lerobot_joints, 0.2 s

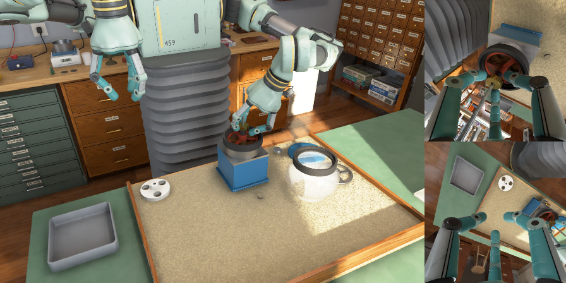R joints 111 40 -90 95 -119 128 98, 498 -223 1137, 0 0 -100, -5 100 0, 36, tips 0 -26 147, 22 13 147, -22 13 147. L joints 72 27 -65 91 -122 123 66, 459 68 968, -34 -33 -88, 63 62 -47, 36, tips 0 26 146, 23 -13 147, -23 -13 146. Torso joints 379. Base. Camera 1120 -246 1393, -80 26 -55, 33 94 -3
{"right_j1.pos": 110.6, "right_j2.pos": 40.4, "right_j3.pos": -89.6, "right_j4.pos": 94.9, "right_j5.pos": -118.7, "right_j6.pos": 127.9, "right_j7.pos": 97.6, "right_grip.pos": 25, "right_thumb_x.pos": 0.0, "right_thumb_y.pos": -26.2, "right_thumb_z.pos": 146.7, "right_index_x.pos": 22.3, "right_index_y.pos": 12.7, "right_index_z.pos": 146.6, "right_middle_x.pos": -22.3, "right_middle_y.pos": 12.8, "right_middle_z.pos": 146.6, "left_j1.pos": 71.7, "left_j2.pos": 26.9, "left_j3.pos": -64.5, "left_j4.pos": 90.7, "left_j5.pos": -121.7, "left_j6.pos": 122.8, "left_j7.pos": 65.7, "left_grip.pos": 25, "left_thumb_x.pos": 0.0, "left_thumb_y.pos": 25.7, "left_thumb_z.pos": 146.0, "left_index_x.pos": 22.8, "left_index_y.pos": -13.0, "left_index_z.pos": 146.6, "left_middle_x.pos": -22.5, "left_middle_y.pos": -12.9, "left_middle_z.pos": 146.1, "t1.pos": 379.2, "forward.pos": 0.0, "left.pos": 0.0, "turn_left.pos": 0.0}

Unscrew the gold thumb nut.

{"right_j1.pos": 110.6, "right_j2.pos": 40.5, "right_j3.pos": -89.6, "right_j4.pos": 94.9, "right_j5.pos": -118.7, "right_j6.pos": 127.9, "right_j7.pos": 97.6, "right_grip.pos": 25, "right_thumb_x.pos": 0.0, "right_thumb_y.pos": -26.2, "right_thumb_z.pos": 146.7, "right_index_x.pos": 22.7, "right_index_y.pos": 12.8, "right_index_z.pos": 146.7, "right_middle_x.pos": -22.6, "right_middle_y.pos": 12.9, "right_middle_z.pos": 146.7, "left_j1.pos": 81.8, "left_j2.pos": 20.2, "left_j3.pos": -80.0, "left_j4.pos": 79.2, "left_j5.pos": -117.9, "left_j6.pos": 128.9, "left_j7.pos": 31.4, "left_grip.pos": 26, "left_thumb_x.pos": 0.0, "left_thumb_y.pos": 26.4, "left_thumb_z.pos": 146.3, "left_index_x.pos": 23.8, "left_index_y.pos": -14.0, "left_index_z.pos": 146.6, "left_middle_x.pos": -23.1, "left_middle_y.pos": -13.2, "left_middle_z.pos": 146.1, "t1.pos": 379.4, "forward.pos": 0.2, "left.pos": -0.1, "turn_left.pos": 0.0}
